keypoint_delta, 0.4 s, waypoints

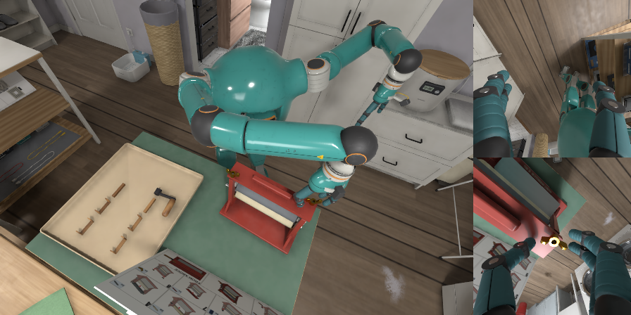R 231 543 257, 0 100 0, 97 0 23, 52, tips 0 -35 146, 12 34 147, -12 34 147. L 553 601 655, 0 100 0, -76 0 -65, 126, tips 0 75 145, 12 -74 147, -12 -74 147. Base. Camera 782, 4 81 58, 100 -5 0

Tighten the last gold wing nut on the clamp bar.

R501500498536500447466499551t500499500i500500500m500500500 L500500500 B500500500
